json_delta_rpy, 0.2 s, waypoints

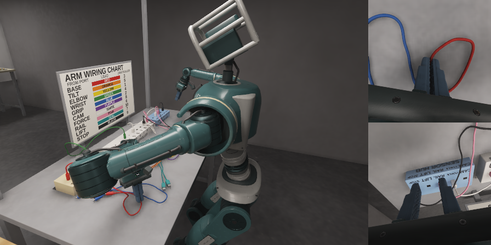R 446 -581 193, 34 0 -94, 0 100 0, 30. L 287 234 19, -22 13 -97, 52 86 0, 3. Base. Camera -63 753 598, 30 -87 -39, -94 -33 3

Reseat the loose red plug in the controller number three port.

{"right": {"position": {"x": -0.1, "y": 0.0, "z": 0.2}, "rotation": {"roll": -0.1, "pitch": 0.0, "yaw": 0.1}}, "left": {"position": {"x": -0.1, "y": -0.1, "z": 31.0}, "rotation": {"roll": 0.0, "pitch": 0.0, "yaw": -2.5}, "grip": 0.00}, "base": {"forward": 0.0, "left": -0.1, "turn_left": 0.0}}
